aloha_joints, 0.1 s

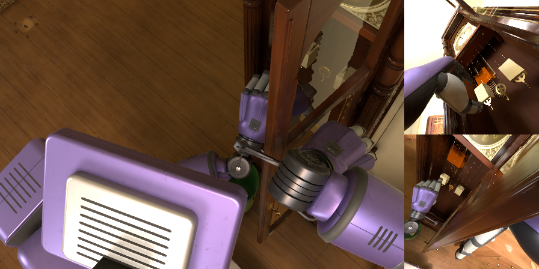R joints 107 25 -67 126 -102 112 -85, 558 -76 1215, 0 0 -100, 100 0 0, 168, tips 26 -18 216, 37 182 218, 7 183 219, -22 184 213, -49 181 180. L joints 14 12 -36 103 -108 -52 100, 831 217 1004, 97 26 -3, -3 -1 -100, 60, tips 27 -22 218, 26 -141 220, 11 -76 130, -17 -70 116, -37 -68 104. Torso joints 430. Camera 161 -207 2264, 24 35 -91, 70 -71 -10
[0.249, 0.215, -0.622, 1.803, -1.881, -0.912, 1.746, 0.36, 0.027, -0.022, 0.218, 0.026, -0.141, 0.220, 0.011, -0.076, 0.130, -0.017, -0.070, 0.116, -0.037, -0.068, 0.104, 1.861, 0.432, -1.176, 2.204, -1.780, 1.959, -1.488, 1.00, 0.026, -0.018, 0.216, 0.037, 0.182, 0.218, 0.007, 0.183, 0.219, -0.022, 0.184, 0.213, -0.049, 0.181, 0.180, 0.430]

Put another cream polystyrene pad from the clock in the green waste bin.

[0.285, 0.224, -0.634, 1.779, -1.868, -0.914, 1.753, 0.36, 0.027, -0.022, 0.218, 0.026, -0.141, 0.220, 0.011, -0.076, 0.129, -0.018, -0.071, 0.115, -0.037, -0.068, 0.103, 1.862, 0.432, -1.175, 2.203, -1.778, 1.959, -1.490, 1.00, 0.026, -0.018, 0.216, 0.037, 0.182, 0.218, 0.007, 0.183, 0.219, -0.022, 0.184, 0.213, -0.049, 0.181, 0.180, 0.430]
